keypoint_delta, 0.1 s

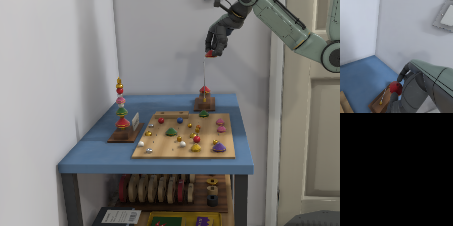R 142 200 1364, -30 95 -7, -24 0 97, 22, tips 23 28 129, 23 84 131, 8 53 80, -13 50 71. Base. Camera 1155, -1 29 96, 100 4 0

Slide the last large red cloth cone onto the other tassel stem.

R498501499499500505501500497t500502499i500497499m500500500r500500501 B500500500
